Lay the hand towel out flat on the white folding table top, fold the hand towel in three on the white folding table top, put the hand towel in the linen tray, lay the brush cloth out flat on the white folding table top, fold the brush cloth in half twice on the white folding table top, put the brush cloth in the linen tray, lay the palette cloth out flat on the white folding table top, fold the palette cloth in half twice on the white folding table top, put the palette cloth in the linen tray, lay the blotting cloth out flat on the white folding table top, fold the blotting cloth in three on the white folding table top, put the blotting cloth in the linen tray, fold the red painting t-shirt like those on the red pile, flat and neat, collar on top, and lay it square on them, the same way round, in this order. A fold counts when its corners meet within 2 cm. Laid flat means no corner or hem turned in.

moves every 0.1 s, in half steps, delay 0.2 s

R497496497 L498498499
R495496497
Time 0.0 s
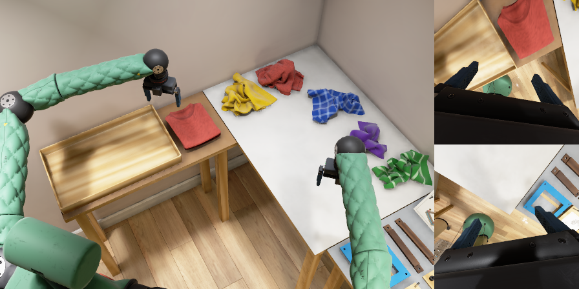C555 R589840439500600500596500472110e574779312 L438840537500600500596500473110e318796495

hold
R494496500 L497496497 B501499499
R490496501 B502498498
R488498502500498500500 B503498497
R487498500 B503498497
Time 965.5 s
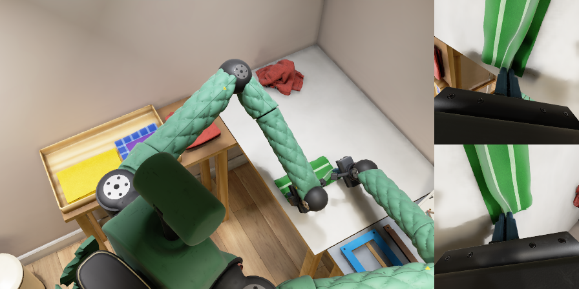C555 R605899491473582550461443572003e643804348 L558900465474582551540557428003e503783514

R498506494504500501500 L500504494
R498506494505500503500 L500504494504500501500
R498506494505500503500 L500504494504500501500
R498506494505500503500 L500504494505500503500
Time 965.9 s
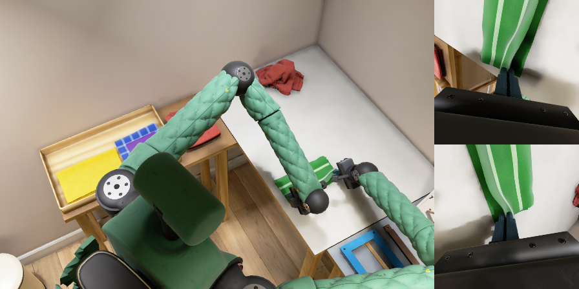C555 R605901490472581552461441571003e643806347 L558901464473581552539559429003e505784512

hold
R498498499
hold
hold
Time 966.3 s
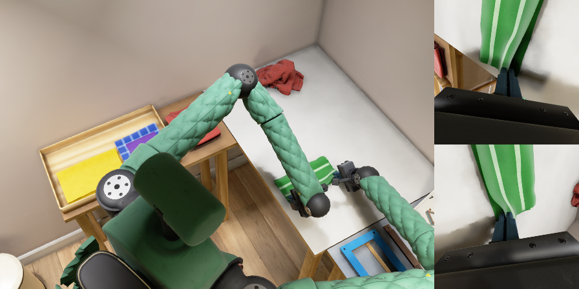C555 R606902489471579554462438569003e643808345 L559902463472579555538562431003e507785510

L498498499
R498496499499502498515 L498498499500500500514
R498496499499502498506 L498496499500500500506
R496494501500500500511 L498494501500500500511
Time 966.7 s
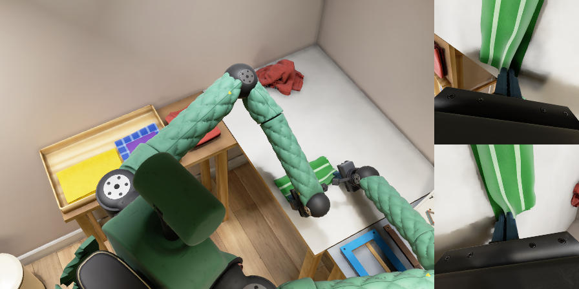C555 R606902489471579554462438569003e643808345 L559902463472579554538561431003e507785510

hold
R498494499
L498496499
R498494499 L499494496
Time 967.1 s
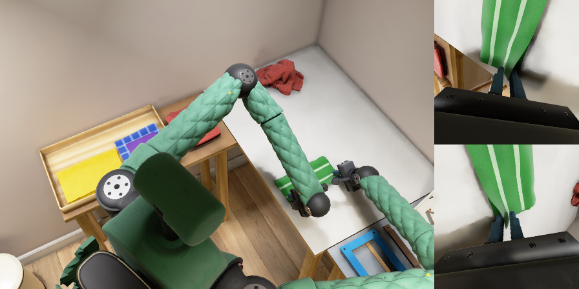C555 R606902489471579554462439569014e643808345 L559902463471579554538561431014e507785510

R502486491 L503486491
R505476482e501496489 L507478483
R508472477 L508472477
R506472477 L508470477
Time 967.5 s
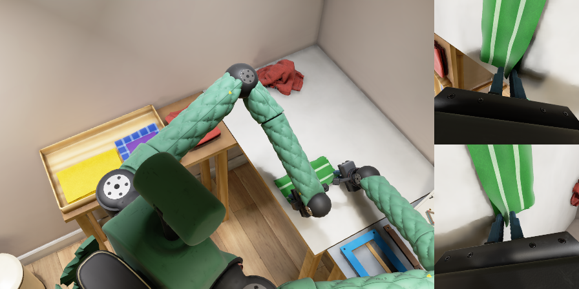C555 R606900488471579554462439569014e643808344 L560900462472579554538561431014e508784510

R506474477 L506472477
R507472481 L507474481
R503482489 L504482486
R499492496
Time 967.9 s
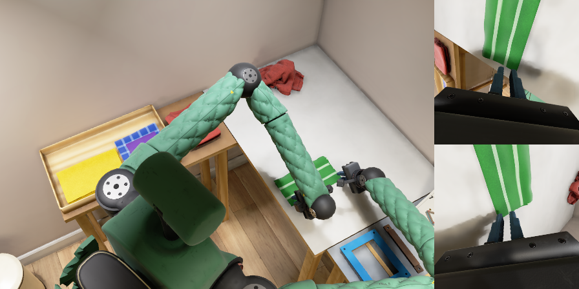C555 R608895483471579555462438569014e644804338 L562894457472579555538561431014e510781508

hold
hold
hold
hold
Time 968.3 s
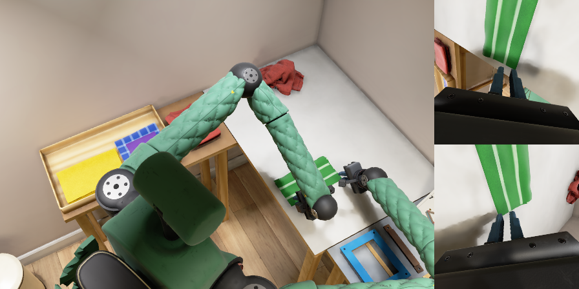C555 R609894482471579554462439569014e644804336 L562893456472579554538561431014e511780507

hold
L496498499
hold
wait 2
R500480494495502497503 L497492505500492487500
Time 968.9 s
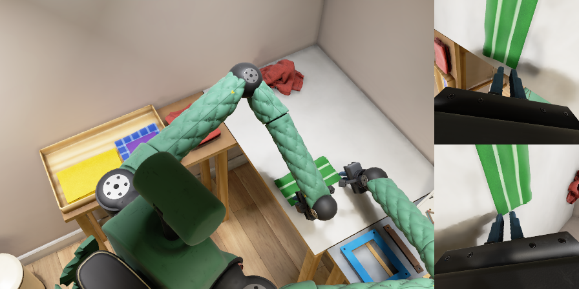C555 R609894482471579554462439569014e644804336 L562893456472579554538561431014e511780507

R505464488489506497506e501474510 L498488507501484477504
R506454486487508498500 L497486509500480473500
R507456488487508498500 L498486507500480473500
R511458486487508498500 L498486509503480474497
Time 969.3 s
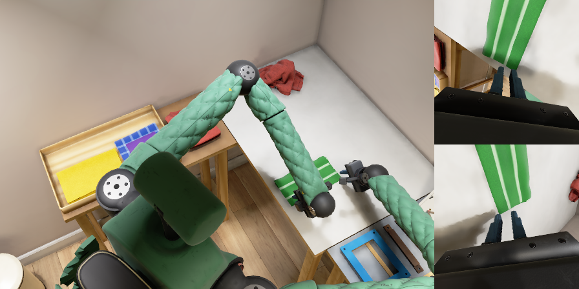C555 R610889481474582551464442573020e644800336 L562892457476581553549557434015e508779509

R511458486485508498505e501472510 L500486506503480474500
R510460484485508498500 L498486507500480473500
R509458487487506498503 L496486507500480473500
R509456487487506498500 L496486507502482472500
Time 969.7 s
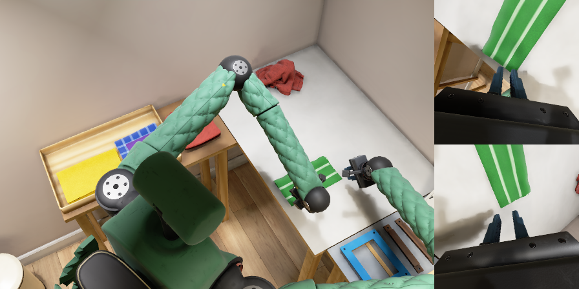C555 R613881478478587544468450581025e645793335 L562889459484585551569546444015e503778513

R507458488487508498500 L498486509502480472500
R505464488487508498500e497474518 L498488509501480475500
R505470490487506498500 L497492509499480475500
R503478495 L499496511494482475500
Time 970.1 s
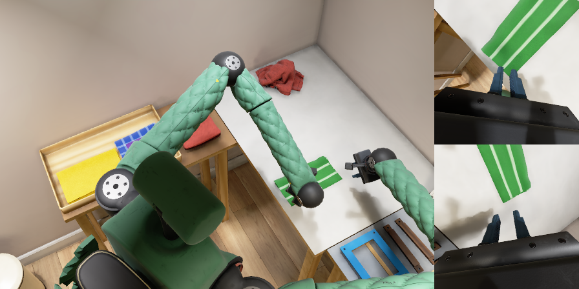C555 R615873475481591537472459587028e644786334 L562887460494586550584531456015e497778518

R501484496498502499505 L500500513490482474500
L498504515488482474500
L500504515488482474500
L500504515488482474500
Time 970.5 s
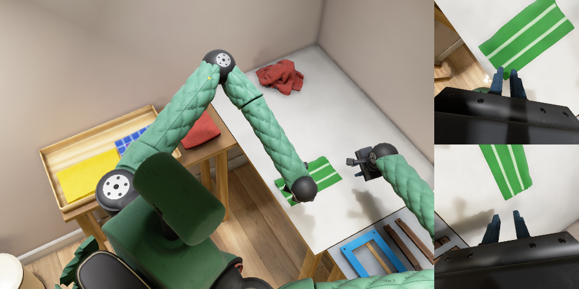C555 R616869474483593533474463589028e644782335 L562887463504589545593513467015e489780523

L500504515487482477500
L500504513487482477500e457526523
L502504512488482474500
L502504514488482474500
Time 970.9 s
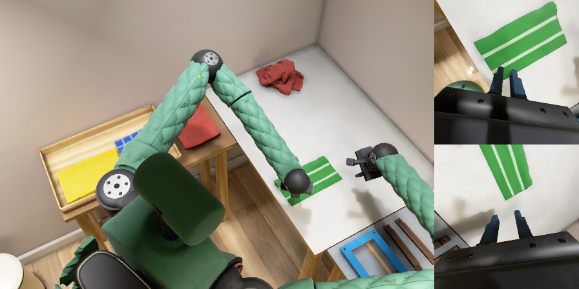C555 R616869474483593533474463589033e644782335 L563889466514591538598493480015e479786529

R498498499500500500503 L498508515488482474500
L500506515488482474500
L502506514488482474500
R498496499500500500495 L502504514488482474500
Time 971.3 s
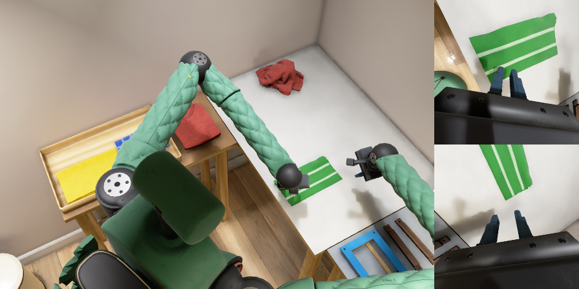C555 R616869474483593533474463589033e644781335 L563890469526591533596474494015e469791534

L500506515486482475500
L500506515486482475500
L500504513488482474500
L500504513488482474500
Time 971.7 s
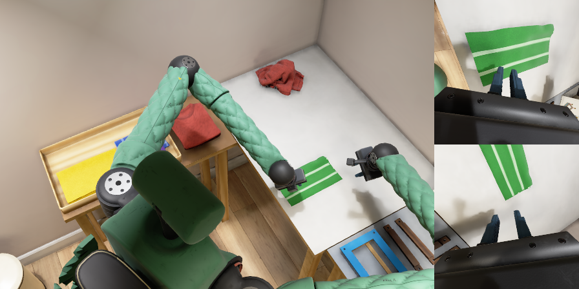C555 R616869474482593534474463589030e644781335 L564892473538588529590458511015e458800537

L500504513488482474500
L500504515488482474500e457544504
L500504513489484476500
L498502509493490485500
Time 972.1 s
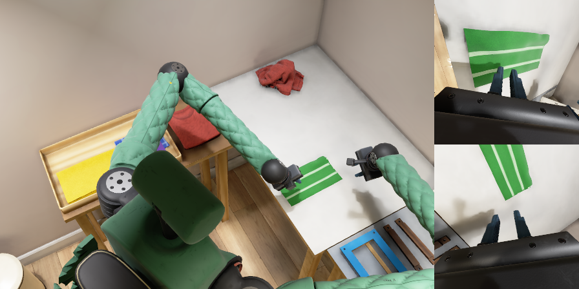C555 R616869474482593533474463589030e644781335 L565893475550582527578444527015e448809539

R496496501
hold
hold
L498510499
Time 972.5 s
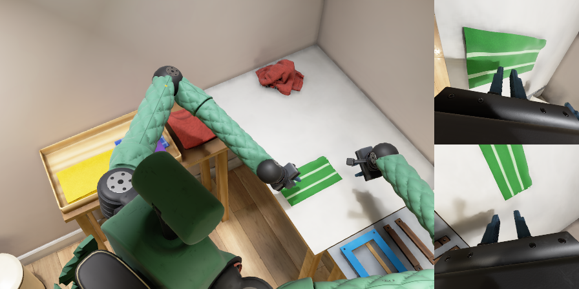C555 R616869474482593533474463589030e644782335 L565894477555579527571438534015e442815540

L498522499
L496524499
L496522499
L496518499
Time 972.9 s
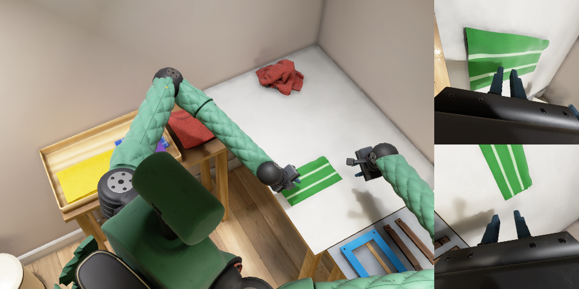C555 R616869474482593533474463589030e644782335 L565897477555579527571438534015e442817539

L498514499
hold
hold
hold
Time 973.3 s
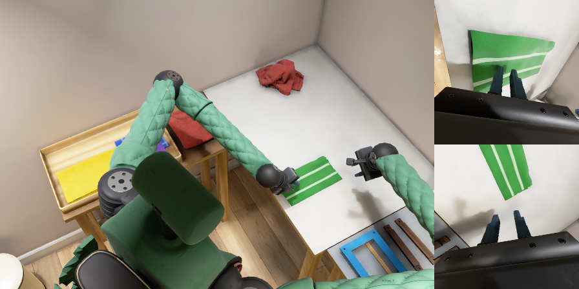C555 R616869474482593533474463589030e644782335 L565901477555579527571438534015e442820539

L496500501
L496504501
L498508499e506504498
L498510499
L498506499
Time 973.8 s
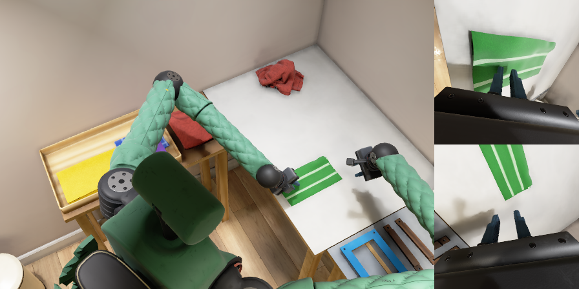C555 R616869474482593533474463589030e644782335 L564902477555579527571438534015e442820539

hold
L498498501
hold
hold
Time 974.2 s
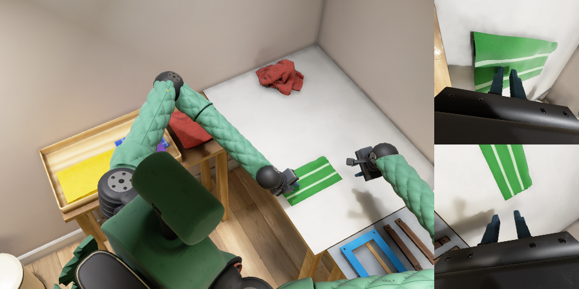C555 R616869474482593533474463589030e644782335 L565903477556579527571438534014e442821538

L498498499
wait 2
L493498496
L483498493
L476498489
L473498487
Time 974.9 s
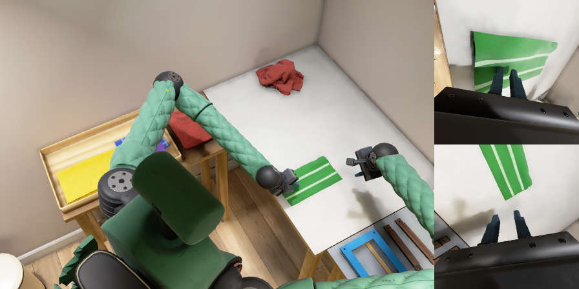C555 R616869474482593533474463589030e644782335 L564903476555579527571438534014e442821539

L473498487
L473498487
L475500487
L475498487
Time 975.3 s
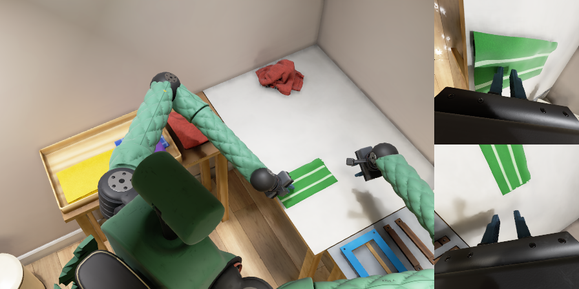C555 R616869474482593533474463589030e644782335 L559903474556579527571438534015e439822539

L473498487
L474500489
L478500490
hold
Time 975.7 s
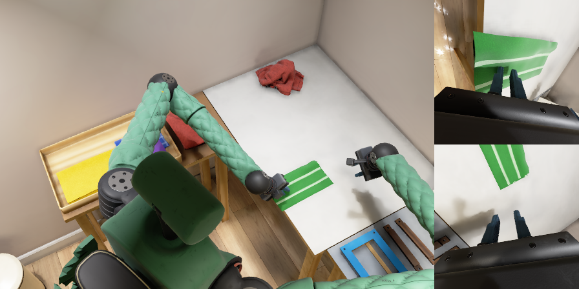C555 R616869474482593533474463589030e644782335 L554903471556579527571438534014e436823539

hold
hold
L498498499
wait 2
L496488499
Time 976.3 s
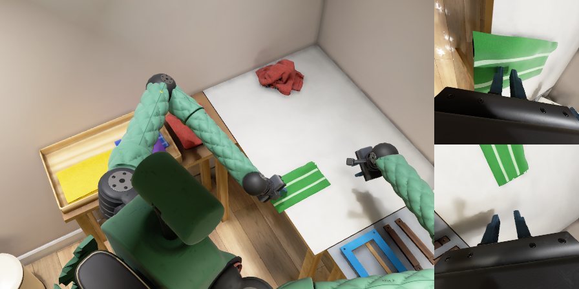C555 R616869474482593533474463589030e644782335 L552903470555579527571438534014e435824539

L491476497500500500507
L481468491
L470468482499500498513
L458476477e482494503
L450488473500498500515
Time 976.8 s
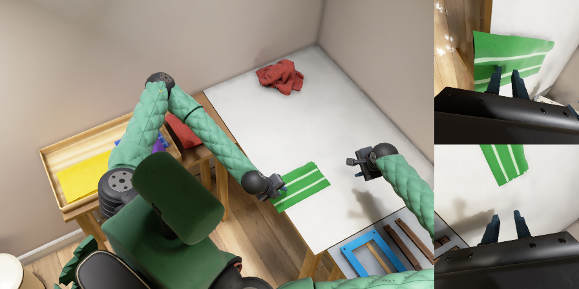C555 R616869474482593533474463589030e644782335 L550900469555579527571438534021e434822539

L450504473
L458518477500500500515
L476536489
L496546501500500500507e498522494
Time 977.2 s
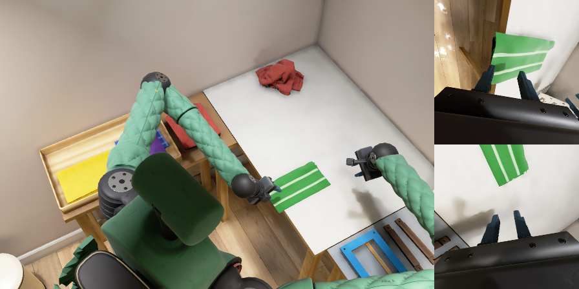C555 R616869474482593533474463589030e644782335 L541897464556579527571438534048e429823540

L511544509
L518534511
L527520515
L534508517
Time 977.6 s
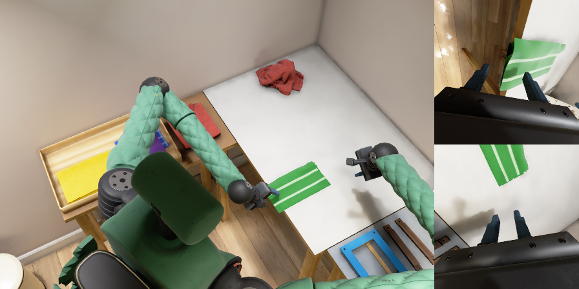C555 R616869474482593533474463589030e644782335 L539906464555579527571438534070e428828538

L534498517e523490501
L529494514499500498492
L514486506
L499480498500500500480
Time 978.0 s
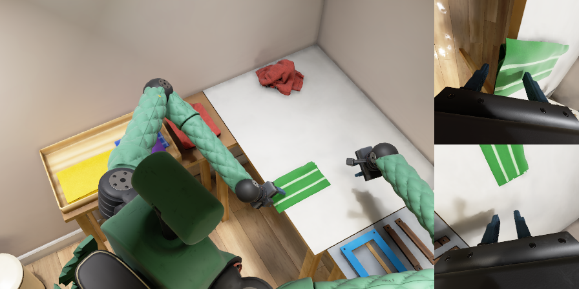C555 R616869474482593533474463589030e644782335 L546909467555579527571438534070e432829538

L491476497
L486476496500500500486
L488478495
L493480496
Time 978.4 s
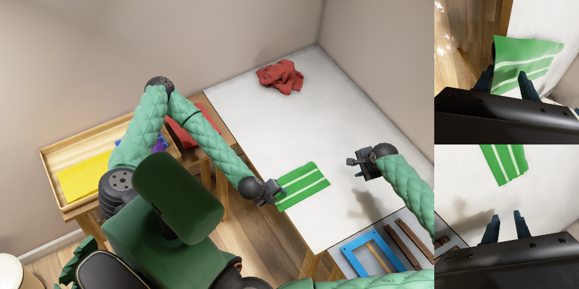C555 R616869474482593533474463589030e644782335 L548906468556579527571438534050e433827538

L495486497
Le504490501
hold
hold
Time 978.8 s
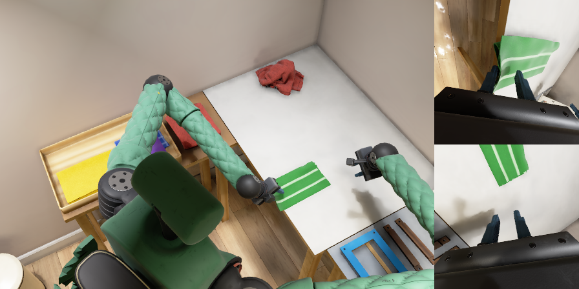C555 R616869474482593533474463589030e644782335 L546902467556579527571438534036e432825539

hold
hold
L496498499500500500493
L495500497500500500486
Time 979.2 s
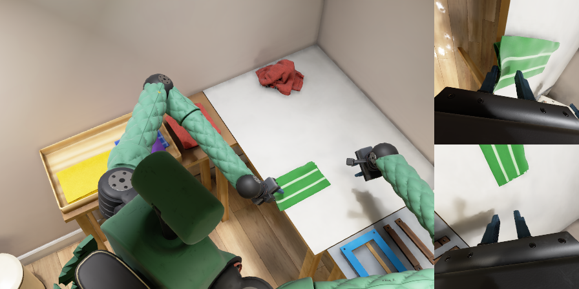C555 R616869474482593533474463589030e644782335 L546902467556579527571438534036e432824539

L493502498
L493502498500500500492
hold
L493500498500500500495
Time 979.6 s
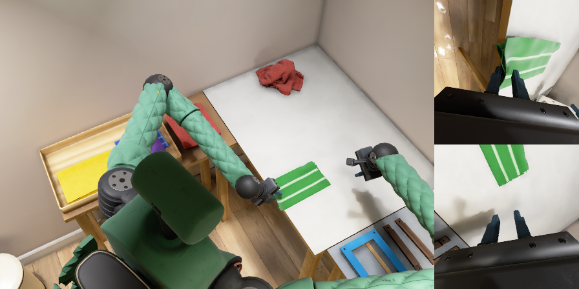C555 R616869474482593533474463589030e644782335 L546903467556579527571438534014e432825539

L493500498
L493500498499500498495
L495502497
L493504498
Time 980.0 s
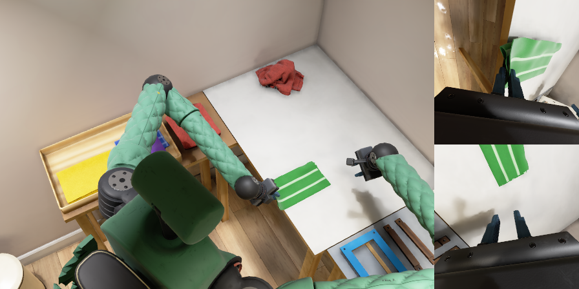C555 R616869474482593533474463589030e644782335 L545903467556579527571438534004e431825539

L495502497
hold
hold
hold
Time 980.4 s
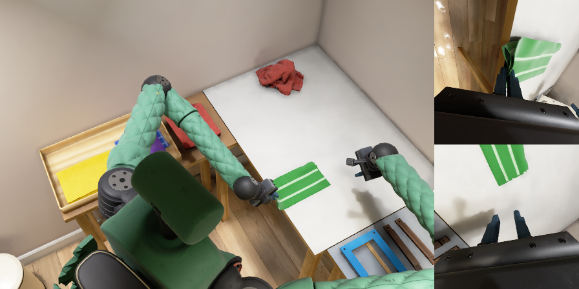C555 R616869474482593533474463589030e644782335 L544903466556578527570438535005e430826539

hold
R499480496496510501500 L498492501499500504500
R502464493493520504500 L500484500498498507500
R503454491491526505500 L502478501497498509500
R503456489491526505500 L502478501496498507500
R503456491492526507500 L503476503496498507500
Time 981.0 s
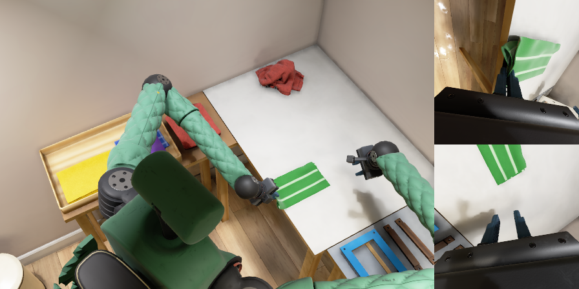C555 R616866473483593532480465591030e644780334 L544902466554580526571439535004e431824539

R502460493492524507500e496480514 L503474503496496507500
R501466496493520504500 L507468504495498510500e520468504
R499476496494514502500 L510466505495498512500
R499484496496508501500 L513460509494498514500
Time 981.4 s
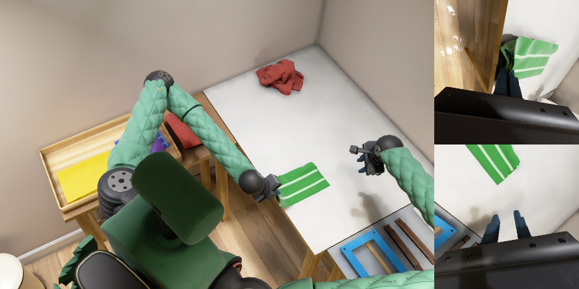C555 R618857471485594530500470595030e643775333 L546897467549583525574445539004e434820540

R497490497 L515460508492500515500
L517452509491500517500
L518450511491500517500e524450503
L520446511491500517500
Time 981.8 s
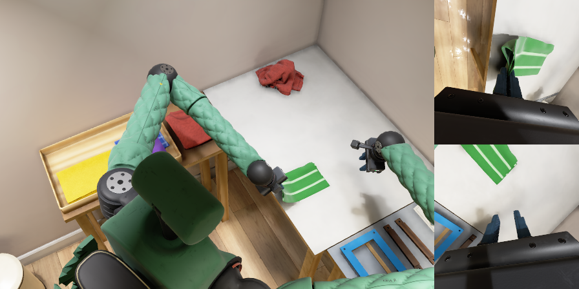C555 R618854471486595528507473596030e643772333 L549890469541589522579454541004e438812541

L522446512491500517500
L524444511491500517500
L522446512491500517500
L522446512491500517500
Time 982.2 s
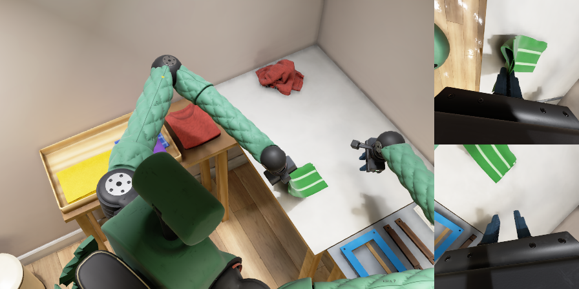C555 R618854471486595528507473596030e643773333 L554879471529595515584468544004e443801541

L522442512492500515500e528466496
L522442512492500515500
L521442515494500514500
R498498499 L519444513493500512500
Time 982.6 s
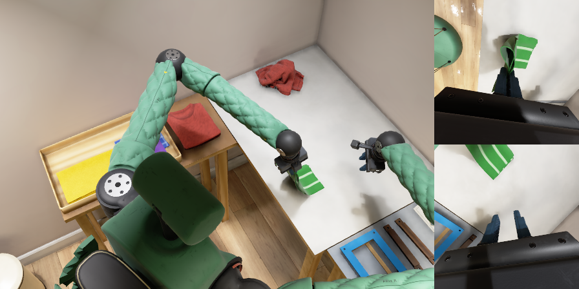C555 R618854471486595528507473596030e643772333 L559868474517598509587481546004e448793540

L519442513493500512500
L515442514495500510500
L508446512496500507500
L502446512496500507500e513476494
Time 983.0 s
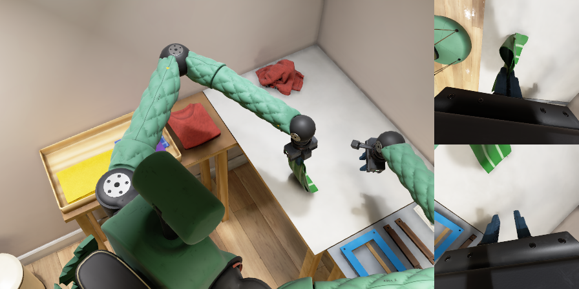C555 R618854471486595528507473596030e643772333 L564856477507600504588492546004e453787539

L495450512496500507500
L487452512497502505500
L479456513499504502500
L471462515500504500500
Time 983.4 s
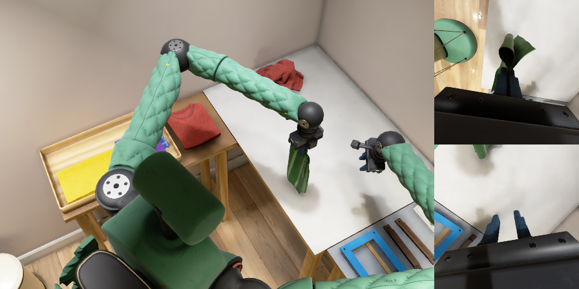C555 R618854471486595528507473596030e643772332 L565846479501600501588499547004e454781538

L469466514500504500500
L477478507
hold
hold
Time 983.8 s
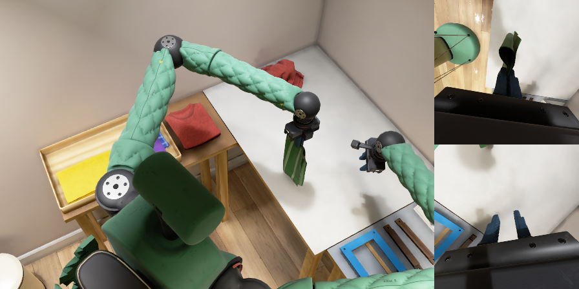C555 R618854471486595528507473596030e643772332 L561838482500600500590500544004e448777539

hold
hold
hold
hold
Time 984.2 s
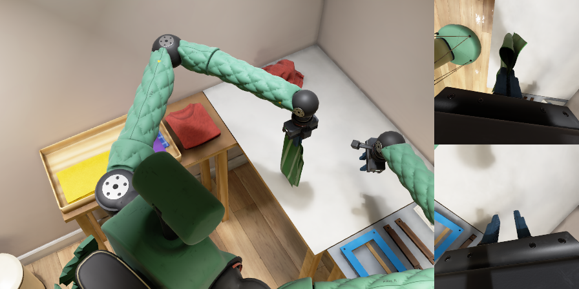C555 R618854471486595528507473596030e643772332 L560837483500600500590500544004e447777539

hold
hold
hold
hold
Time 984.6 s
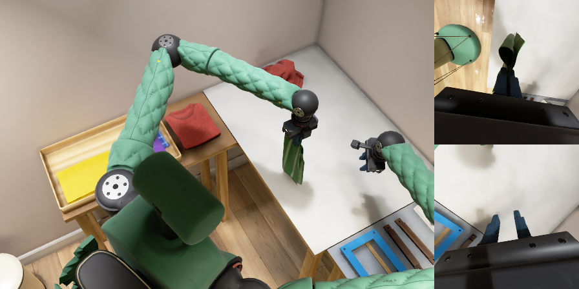C555 R618854471486595528507473596030e643772332 L559837483500600500590500544004e447777539

hold
hold
hold
hold
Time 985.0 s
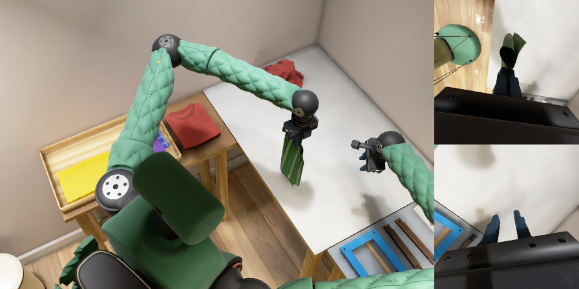C555 R618854471486595528507473596030e643772332 L560837483500600500590500544004e447777539

hold
hold
L489476503500508500500
L479456506500516500500
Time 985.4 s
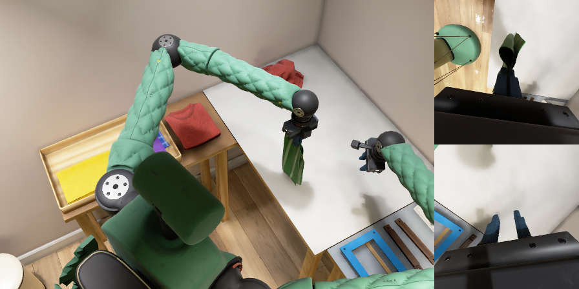C555 R618854471486595528507473596030e643772332 L560837483500600500590500544004e447777539

L473444508500520500500
L475450506500518500500e484484501
L482468503500510500500
L492488500500504500500
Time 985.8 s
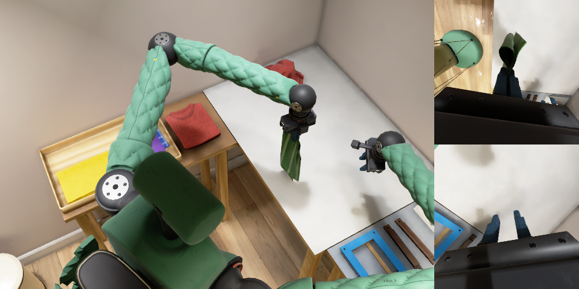C555 R618854471486595528507473596030e643772332 L557830484500600500594500535004e443774540

hold
hold
hold
hold
